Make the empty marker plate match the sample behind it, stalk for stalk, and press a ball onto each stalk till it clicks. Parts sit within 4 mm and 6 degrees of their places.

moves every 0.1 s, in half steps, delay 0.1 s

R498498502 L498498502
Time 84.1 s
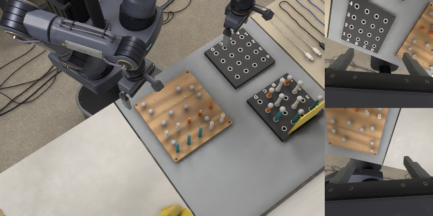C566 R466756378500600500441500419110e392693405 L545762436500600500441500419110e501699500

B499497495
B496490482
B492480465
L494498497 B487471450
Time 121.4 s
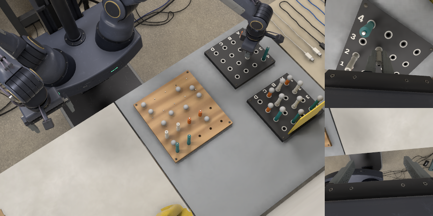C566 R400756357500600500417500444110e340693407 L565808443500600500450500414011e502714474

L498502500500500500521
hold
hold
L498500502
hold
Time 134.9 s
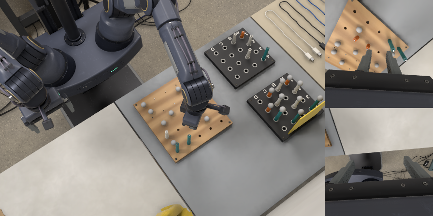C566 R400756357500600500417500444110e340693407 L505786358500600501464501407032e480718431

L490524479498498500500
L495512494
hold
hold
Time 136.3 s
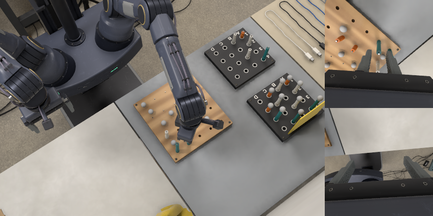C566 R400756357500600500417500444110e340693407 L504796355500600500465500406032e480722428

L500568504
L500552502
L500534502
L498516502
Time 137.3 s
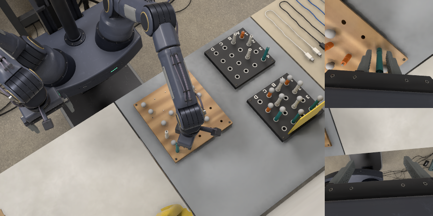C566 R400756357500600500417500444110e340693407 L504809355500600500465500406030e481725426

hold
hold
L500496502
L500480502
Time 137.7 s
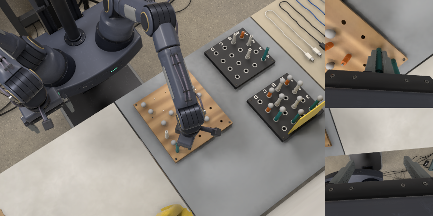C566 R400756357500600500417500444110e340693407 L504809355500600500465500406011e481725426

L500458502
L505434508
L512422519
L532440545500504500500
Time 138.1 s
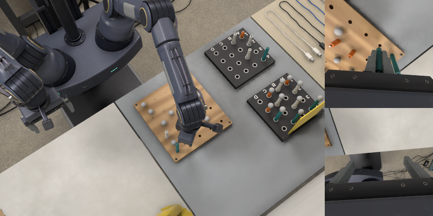C566 R400756357500600500417500444110e340693407 L506796357500600500465500406011e481721429

L551470570500506500500
L562494583500506502500
L564502584
L564504584500504500500
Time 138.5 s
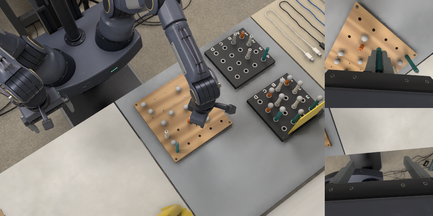C566 R400756357500600500417500444110e340693407 L518793372499600500462499408011e486714441

L564504586500506498500
L562504583500506500500
L562504585502506500500
L562504585502506500500
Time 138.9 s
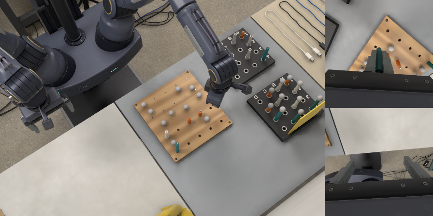C566 R400756357500600500417500444110e340693407 L532795390499600500458500409011e491711452

L564504584500506500500
L562506583500506500500
L562506585500506500500
L562504583500504500500
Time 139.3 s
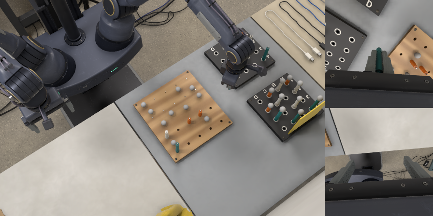C566 R400756357500600500417500444110e340693407 L546796408499600500453500412011e495711461

L562506583500504498500
L560514579500506498500
L553522573
L539530555502504500500
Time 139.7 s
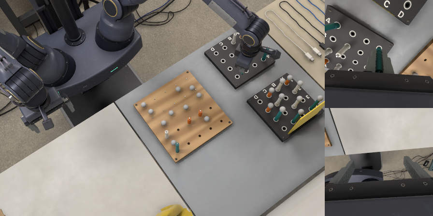C566 R400756357500600500417500444110e340693407 L560799425500600500450499413011e500713468

L521530530
L507518509
L500504504
hold
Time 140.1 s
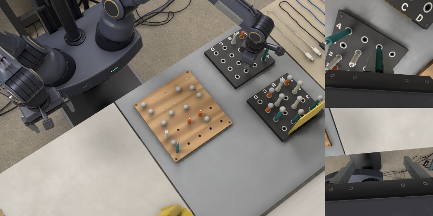C566 R400756357500600500417500444110e340693407 L563804428500600500449500414011e502715468

hold
L498498500
hold
L498498498498500500500
L496498498
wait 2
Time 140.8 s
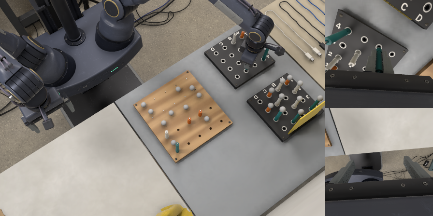C566 R400756357500600500417500444110e340693407 L562804428500600500449500414011e502715468

hold
L498504500
L498508500
L498510502e506508503
L498512502e508508503
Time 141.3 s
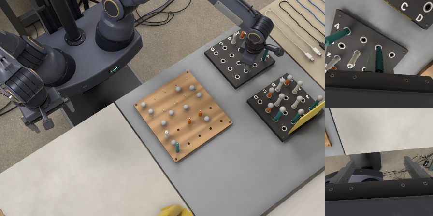C566 R400756357500600500417500444110e340693407 L562805428500600500449500414011e503716468

L498514502
L498516500
L498512500
hold
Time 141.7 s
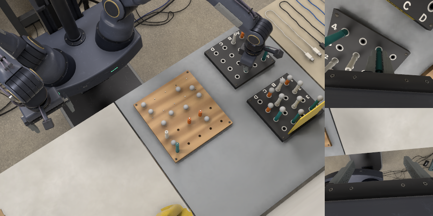C566 R400756357500600500417500444110e340693407 L562808428500600500449500414011e504717468

hold
L498500500500500500521
hold
hold
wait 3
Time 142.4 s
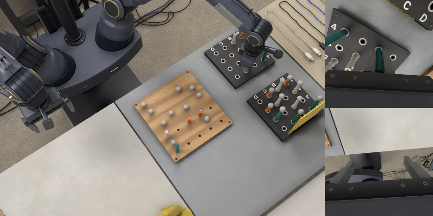C566 R400756357500600500417500444110e340693407 L562809428500600500449500414032e504717468

L498498502
hold
L498486502
L498468500
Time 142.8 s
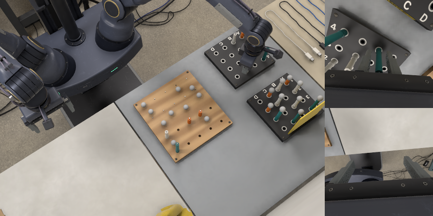C566 R400756357500600500417500444110e340693407 L562808428500600500449500414032e503716468

L498440500
L498416500
L489402493
L474410478
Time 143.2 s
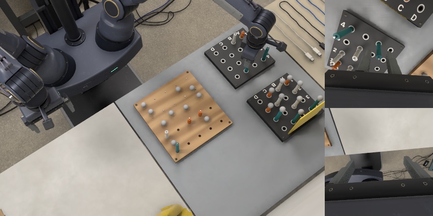C566 R400756357500600500417500444110e340693407 L562792428500600499449499414032e499712470

L452432460
L432464442
L419492433
L417504429
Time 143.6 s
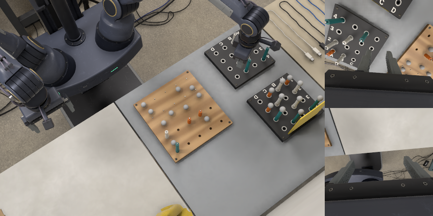C566 R400756357500600500417500444110e340693407 L548783416500600500449500414032e493707469

L419510429
L419512429
L419512431
L417510429
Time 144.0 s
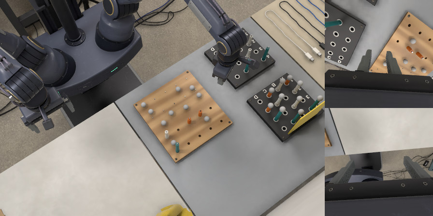C566 R400756357500600500417500444110e340693407 L531786401500600500449500414032e488705463

L419510431
L417512429
L417512429
L419510431
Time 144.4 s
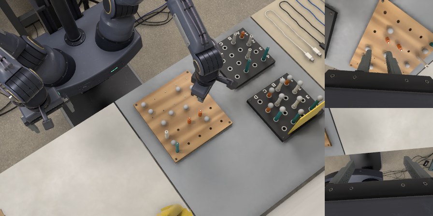C566 R400756357500600500417500444110e340693407 L513789386500600500450500414032e484706454

L419510429
L419512431
L419512431
L421514433
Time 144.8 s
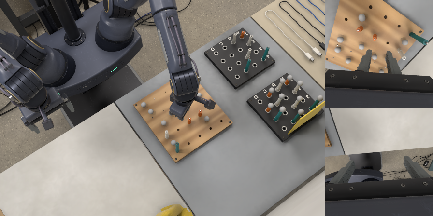C566 R400756357500600500417500444110e340693407 L493792369500600500450500414032e479708443

L434518444
L454522462e491520465
L474518478
L491508495
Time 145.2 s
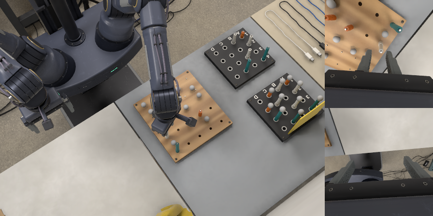C566 R400756357500600500417500444110e340693407 L485796361500600500450500414032e475712435

hold
hold
hold
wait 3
L500500504
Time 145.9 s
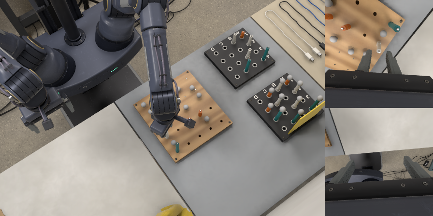C566 R400756357500600500417500444110e340693407 L485796361499600500449500414032e475712435

hold
hold
hold
L500532500
L500562500
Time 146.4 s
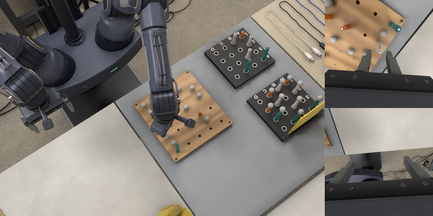C566 R400756357500600500417500444110e340693407 L485797361500600500449499414032e476713434

L500562502
L498542502
L498520502
L500504502
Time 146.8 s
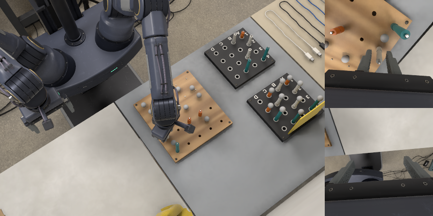C566 R400756357500600500417500444110e340693407 L485809361500600500449500414032e477716432

hold
L500500502500500500468
hold
hold
hold
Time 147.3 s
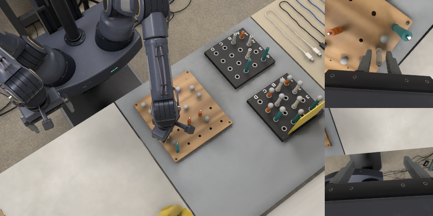C566 R400756357500600500417500444110e340693407 L485809361500600500450500414018e477716431

hold
hold
L500494502
L500478502
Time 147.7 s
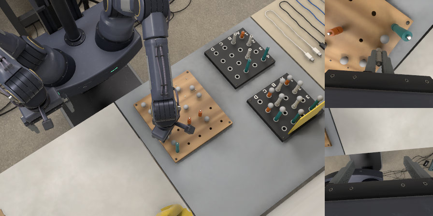C566 R400756357500600500417500444110e340693407 L485809361499600500450500414011e477716432

L500458504
L505434512
L514418521
L532430545
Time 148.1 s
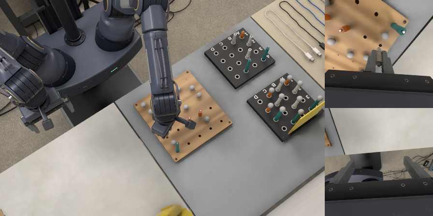C566 R400756357500600500417500444110e340693407 L486796363500600500449500414011e476711437

L549454570
L562482585
L562498585
L564506586
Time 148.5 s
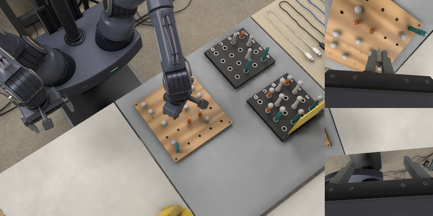C566 R400756357500600500417500444110e340693407 L499791379499600500449499414011e480705451

L562510585
L560512585
L562512587
L560510585
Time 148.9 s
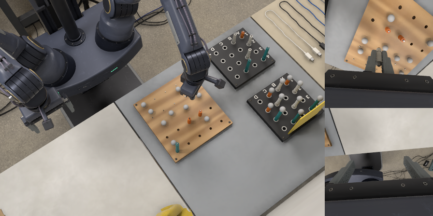C566 R400756357500600500417500444110e340693407 L513793397499600500449499414011e484702463

L560510585
L560510587
L562510585
L562512587
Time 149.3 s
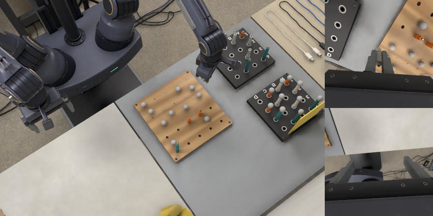C566 R400756357500600500417500444110e340693407 L526796415499600500450499414011e486701472

L560512583
L562510585
L562510585
L560512583
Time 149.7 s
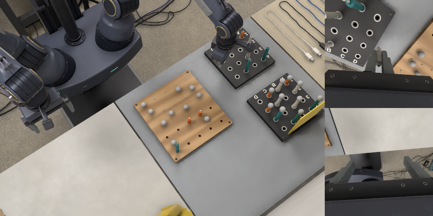C566 R400756357500600500417500444110e340693407 L542799435499600500449499414011e488702478

L553516577
L542520560
L526522538
L512514517
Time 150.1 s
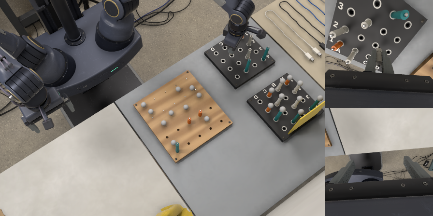C566 R400756357500600500417500444110e340693407 L550803446499600500449499414011e492704480

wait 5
L498498500
hold
hold
L498502500
L496508500
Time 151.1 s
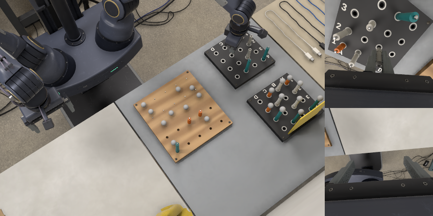C566 R400756357500600500417500444110e340693407 L550804446500600500449500414011e492705480

L496512500
L498512500
L498514500
L498518500
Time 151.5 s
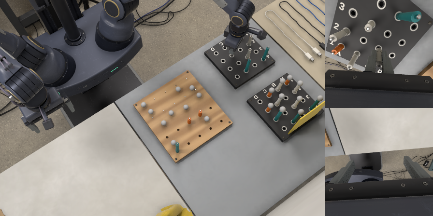C566 R400756357500600500417500444110e340693407 L550806446500600500450500414011e493705479

L498512500
hold
hold
L498500500500500500521
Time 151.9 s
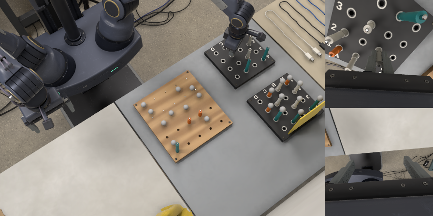C566 R400756357500600500417500444110e340693407 L550808446500600500450500414011e494706479

hold
hold
hold
hold
hold
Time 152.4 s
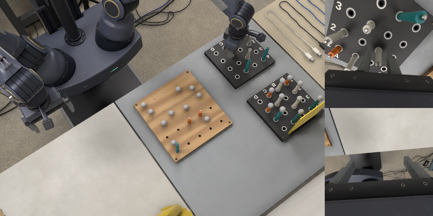C566 R400756357500600500417500444110e340693406 L550809446500600500450500414032e494706479

L498486502
L498468502
L498444498
L495420494
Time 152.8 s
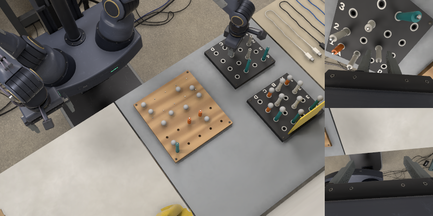C566 R400756357500600500417500444110e340693407 L550802446500600500450500414032e491704480

L485420473
L466442441
L454474416
L449498408
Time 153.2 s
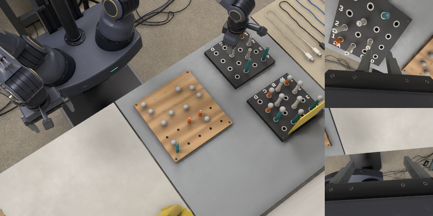C566 R400756357500600500417500444110e340693406 L544790435500600500449500414032e487701479

L449510408
L449514406e508512461
L449514406
L449514408
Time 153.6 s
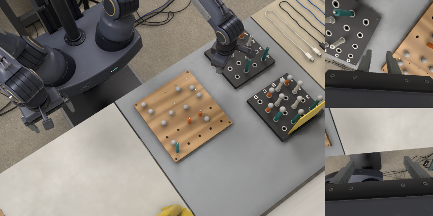C566 R400756357500600500417500444110e340694407 L533793415500600500450500414032e488703471

L449514406
L449516406
L451516408
L454518412
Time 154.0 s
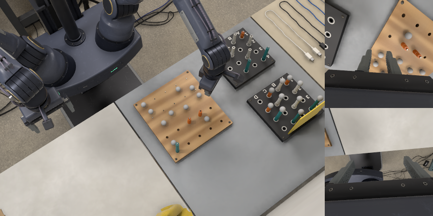C566 R400756357500600500417500444110e340694407 L522797395500600501450500414032e488707458

L459520426
L471524450
L486518475
L493508491
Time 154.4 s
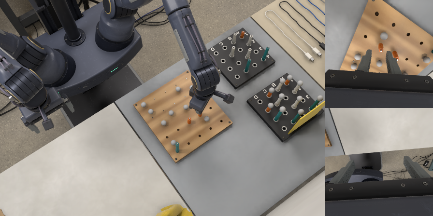C566 R400756357500600500417500444110e340694407 L516802383500600501450500414032e487711448

hold
hold
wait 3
L500500504
hold
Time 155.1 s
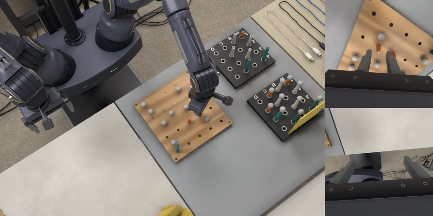C566 R400756357500600500417500444110e340694407 L515802382500600500450500414032e487711448

hold
L500498502
hold
L500502502
L498516502
L498532502
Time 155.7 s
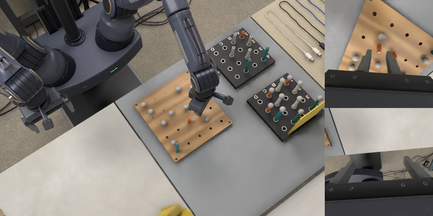C566 R400756357500600500417500444110e340694407 L516802383500600500450500414032e488711448

L498532502
L500522500
L500510502
hold
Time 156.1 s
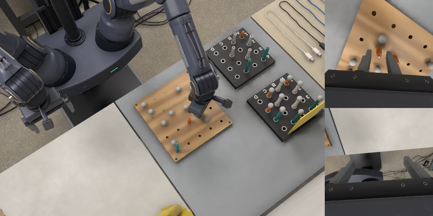C566 R400756357500600500417500444110e340694407 L516809383500600500450500414032e489713446

L498498502
L498498500500500500468
hold
hold
hold
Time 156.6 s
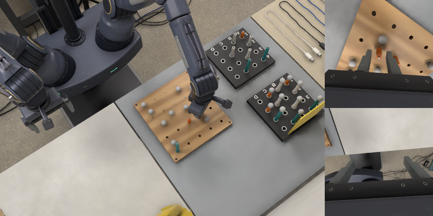C566 R400756357500600500417500444110e340694407 L516809383500600500450500414032e489713446

hold
hold
hold
hold
